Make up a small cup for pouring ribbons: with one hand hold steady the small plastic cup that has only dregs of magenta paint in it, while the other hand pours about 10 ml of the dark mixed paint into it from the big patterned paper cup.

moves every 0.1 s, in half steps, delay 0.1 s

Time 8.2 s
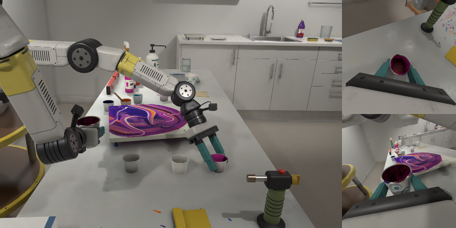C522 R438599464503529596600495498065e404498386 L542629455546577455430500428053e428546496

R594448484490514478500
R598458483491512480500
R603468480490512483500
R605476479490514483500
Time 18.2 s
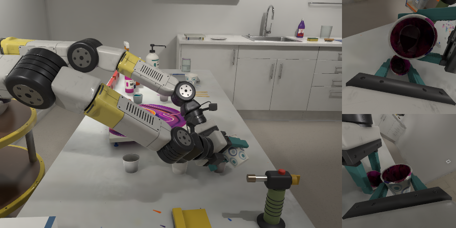C522 R554611451575536556556421476065e427542403 L542629456546577455430500428053e428545496

hold
hold
hold
hold
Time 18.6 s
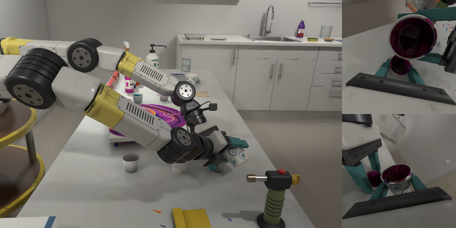C522 R554611451575536556556421476065e427542404 L542629456546577455430500428053e428545496

hold
hold
hold
hold
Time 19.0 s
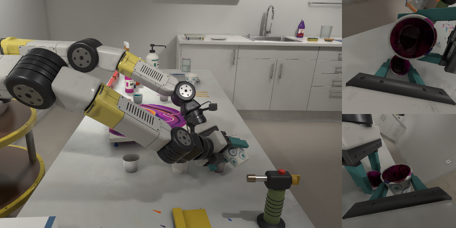C522 R554611451575536556556421476065e427542404 L542629456546577455430500428053e428545496

hold
hold
hold
hold
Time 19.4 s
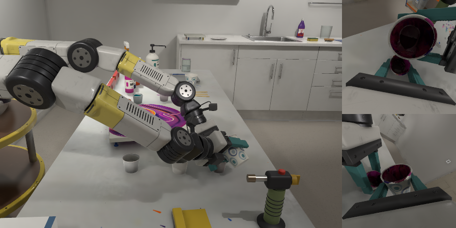C522 R554611451575536556556421476065e427542404 L542629456546577455430500428053e428545496

hold
hold
R497494499
R503480492504498503500
